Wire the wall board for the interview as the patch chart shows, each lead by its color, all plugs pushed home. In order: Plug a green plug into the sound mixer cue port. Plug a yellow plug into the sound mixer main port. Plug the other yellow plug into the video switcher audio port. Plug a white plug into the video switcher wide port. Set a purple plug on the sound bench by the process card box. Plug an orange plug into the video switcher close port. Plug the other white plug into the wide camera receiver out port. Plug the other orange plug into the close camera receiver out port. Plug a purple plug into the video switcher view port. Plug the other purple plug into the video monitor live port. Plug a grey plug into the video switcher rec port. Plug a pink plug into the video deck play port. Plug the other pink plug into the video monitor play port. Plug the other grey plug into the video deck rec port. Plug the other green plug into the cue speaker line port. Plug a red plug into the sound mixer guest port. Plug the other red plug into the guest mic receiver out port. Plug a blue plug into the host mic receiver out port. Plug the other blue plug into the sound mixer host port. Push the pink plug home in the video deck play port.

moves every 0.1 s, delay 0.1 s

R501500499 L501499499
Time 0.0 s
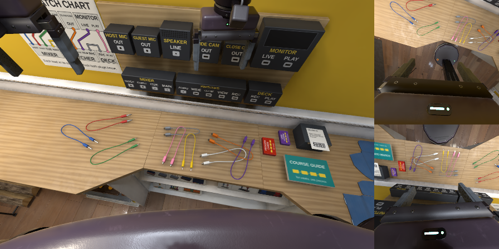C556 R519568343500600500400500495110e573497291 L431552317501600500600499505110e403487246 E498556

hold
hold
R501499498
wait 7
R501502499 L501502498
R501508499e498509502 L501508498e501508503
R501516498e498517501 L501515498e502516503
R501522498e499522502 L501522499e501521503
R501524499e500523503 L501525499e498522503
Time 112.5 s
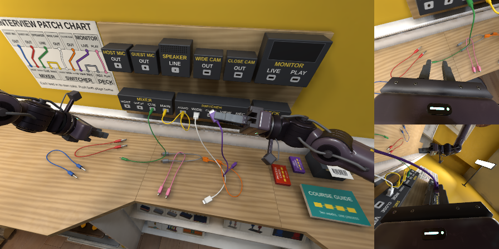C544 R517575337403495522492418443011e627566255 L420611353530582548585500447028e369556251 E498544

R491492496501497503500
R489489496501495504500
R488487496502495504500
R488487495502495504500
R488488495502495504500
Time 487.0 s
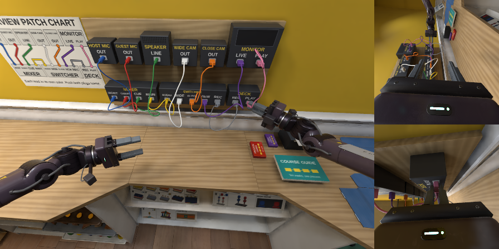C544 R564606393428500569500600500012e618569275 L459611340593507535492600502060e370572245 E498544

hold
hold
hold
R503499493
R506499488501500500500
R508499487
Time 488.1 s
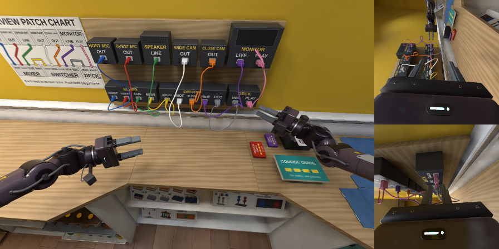C544 R573606383428500570500600500021e623567267 L458611340593507535492600502060e370572245 E498544

R511505472500502500500
R510507472500503500508
R509508472500503500500
R508507472501503500508
R508506471501503500500
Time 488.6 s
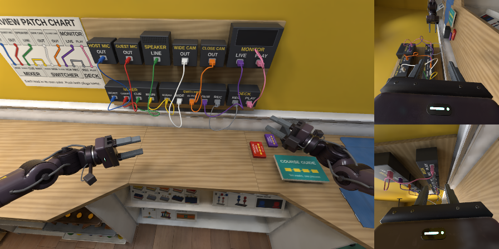C544 R579610368432500574500600500048e627563255 L458611340593507535492600502060e370572245 E498544

R508506471500503500507
R509507471500503500500
R509507473500503500503
R507505478500502500500
R504502485500502500500
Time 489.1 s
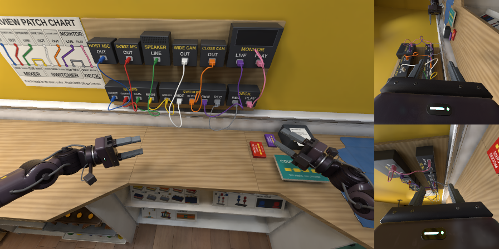C544 R584614353437500578500600500060e629558246 L458611340593507535492600502060e370573245 E498544

R501500493
R500500497
hold
hold
hold
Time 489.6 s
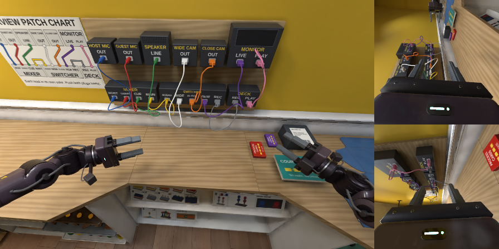C544 R585615350438500579500600500060e629557244 L458611340593507535492600502060e370573245 E498544

hold
hold
hold
hold
hold
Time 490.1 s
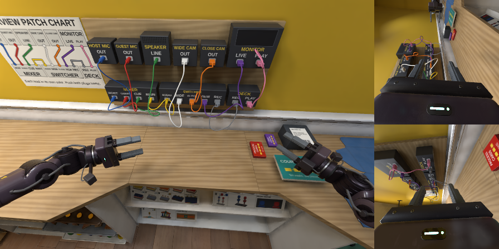C544 R585615350438500578500600500060e629557244 L458611340593507535492600502060e370573245 E498544

hold
hold
hold
hold
hold
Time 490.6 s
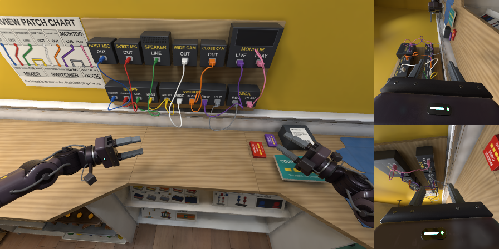C544 R585615350438500578500600500060e629557244 L458611340593507535492600502060e370573245 E498544

done
